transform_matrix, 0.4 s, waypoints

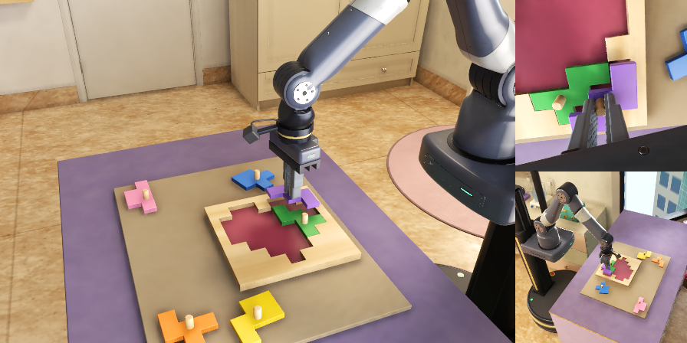R 521 -22 68, -1 1 -100, 15 -99 -1, 12. Base. Camera 868 702 621, -30 -79 -54, -94 35 0
matrix: 0.989 0.150 -0.006 0.521 0.150 -0.989 0.006 -0.022 -0.005 -0.006 -1.000 0.068; gripper: 0.012
base: 0.000 0.000 0.000

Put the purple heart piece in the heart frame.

matrix: 0.989 0.148 -0.005 0.521 0.148 -0.989 0.005 -0.023 -0.004 -0.006 -1.000 0.054; gripper: 0.000
